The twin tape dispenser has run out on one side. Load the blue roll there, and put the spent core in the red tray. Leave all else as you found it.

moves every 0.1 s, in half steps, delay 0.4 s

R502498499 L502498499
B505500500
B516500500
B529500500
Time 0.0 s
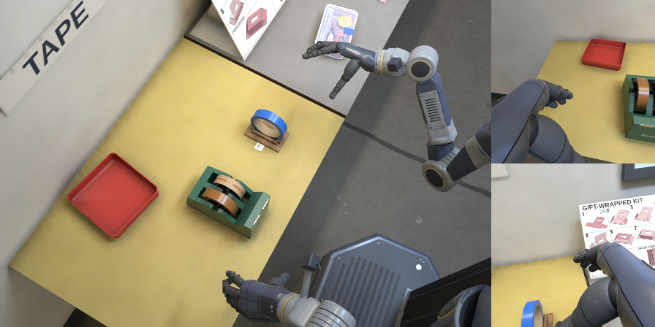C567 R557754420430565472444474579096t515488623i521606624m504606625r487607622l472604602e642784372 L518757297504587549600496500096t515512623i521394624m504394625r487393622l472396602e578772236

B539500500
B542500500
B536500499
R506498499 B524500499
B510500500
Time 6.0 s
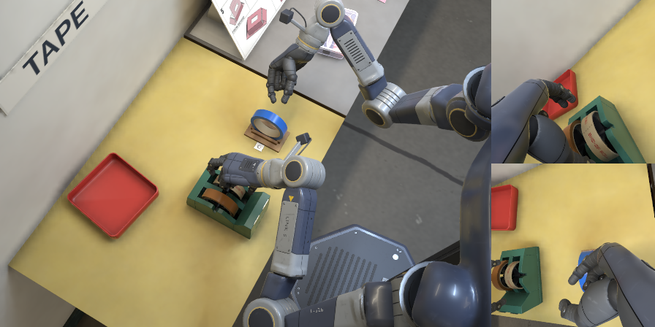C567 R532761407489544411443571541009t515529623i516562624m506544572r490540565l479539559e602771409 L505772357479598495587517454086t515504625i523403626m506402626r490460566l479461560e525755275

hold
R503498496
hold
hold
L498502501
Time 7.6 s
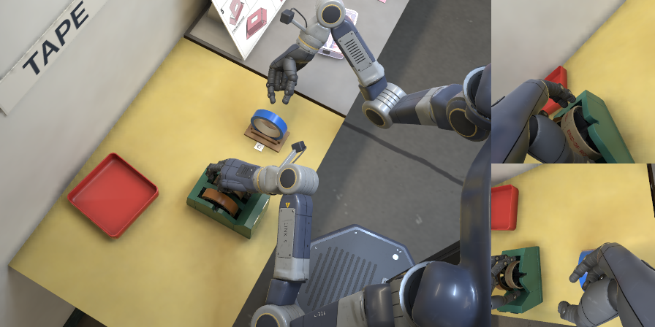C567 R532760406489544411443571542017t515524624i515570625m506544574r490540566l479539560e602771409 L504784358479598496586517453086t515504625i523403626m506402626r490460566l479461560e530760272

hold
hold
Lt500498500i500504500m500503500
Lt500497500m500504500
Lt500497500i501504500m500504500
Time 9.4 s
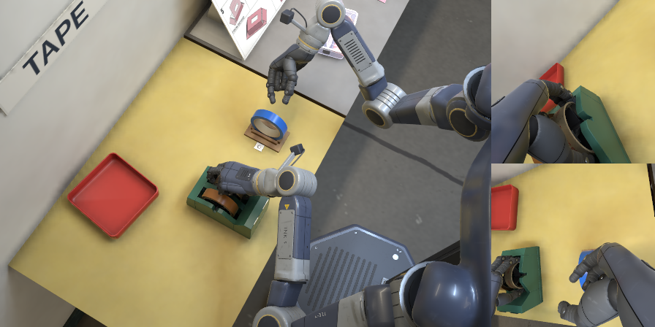C567 R532760406489544411443571542017t515524624i515570625m506544574r490540566l479539560e602771409 L503788358479598496587517453074t515497625i523408625m506408625r490460562l479460556e530761271

L500438500e474472516
L500438500503500505500
L504446500506502511500r499499499l500499499
L506460499510504515500
L504476500513504520500
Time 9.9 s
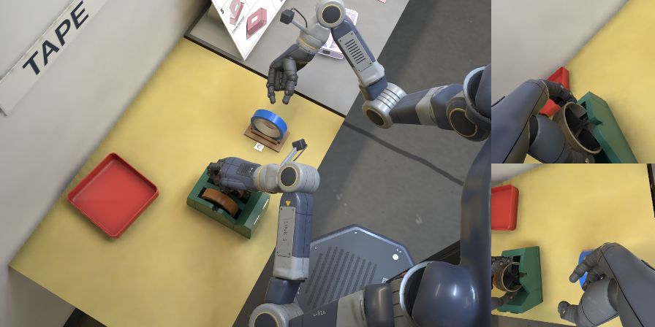C567 R532760406489544411443571542017t515524624i515570625m506544574r490540566l479539560e602771409 L504779358479598496586517453074t515497625i524408625m506408625r490459558l479460553e528758273

R500498496 L502484499515504524500
R496498493e504498507 L502488499518504526500e511510469
R489500483e506496511 L503488501519504528500
R478500471e502496508 L504488503518506526500
R468500456e498494505 L503490501518506526500
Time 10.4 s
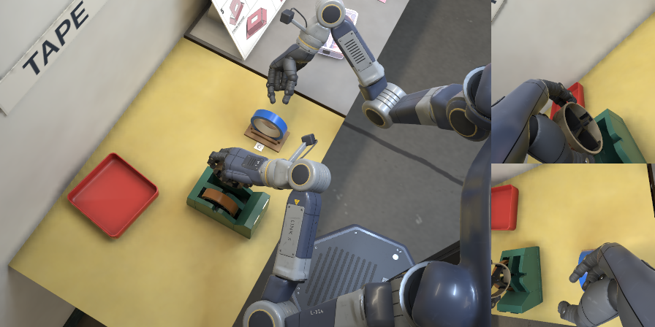C567 R532760406489544411443571542017t515524624i515570625m506544574r490540566l479539560e602771409 L504767359467594503583530452075t515497625i524408625m506408625r490458556l478458551e525755273

R460498442e489494501 L502492499518504526500
R457498435 L503492501518504526500
R453498437 L503494501517506527500
R453500437 L501494502516506526500
R455500436 L502494504513504520500
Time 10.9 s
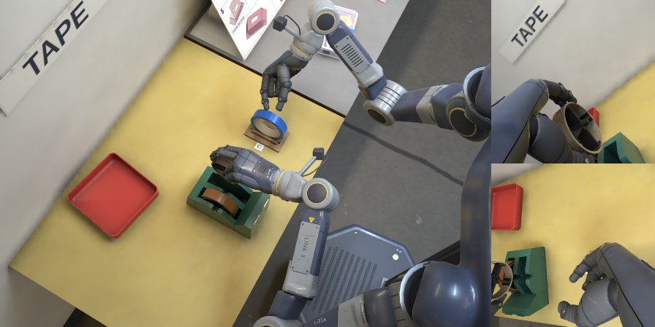C567 R527761400489544411443571542017t515524624i515570625m506544574r490540566l479539560e603770411 L503763360445581520569558456075t515497625i524408625m506408625r490458556l478458551e529758264

R458498441 L502496504510502515500
R467498454 L501496502506502508500
R477498469 L500496500502500504500
R489498483 L500498500501500502500
R496498493 L502498499
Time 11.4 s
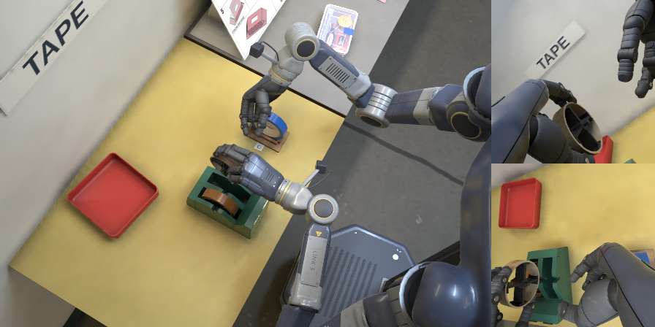C567 R514761382490544411443571541017t515524624i515570625m506544574r490540566l479539560e596768407 L503760361429561534550579464075t515497625i524408625m506408625r490458556l478458551e533761258

hold
R502500499 Lt502484500i499508501r500499499
hold
hold
R501498497
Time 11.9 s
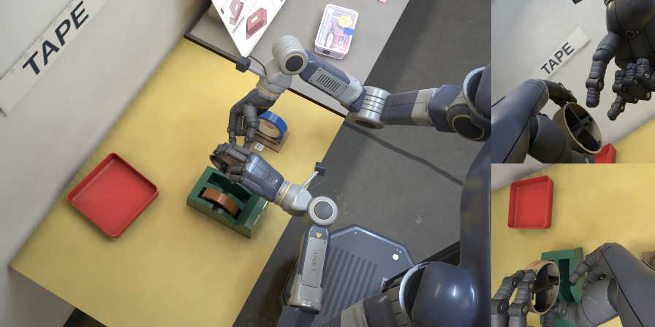C567 R508760374489544411443571542017t515524624i515570625m506544574r490540566l479539560e591767405 L502760362426557536547582466075t515497625i524408625m506408625r490458556l478458551e533761258

R498498492
R493500483499502503500
R488502477500504504500 Lt499484500
R483502473
R482500474
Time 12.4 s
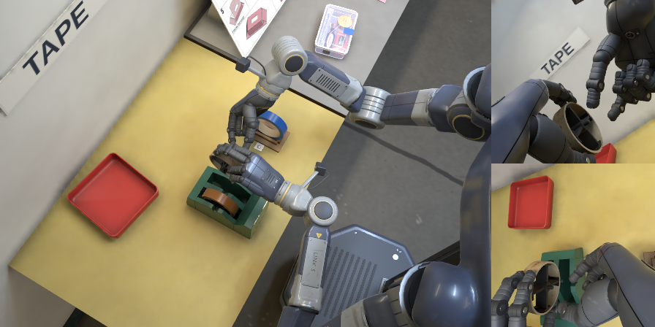C567 R508761374489544411443571542017t515524624i515570625m506544574r490540566l479539560e591767405 L502760362427557536547582466075t516497625i523408626m506408625r490457556l478458551e533761258

R486498478
R492498484
R497498490501500502500
R500498496
hold
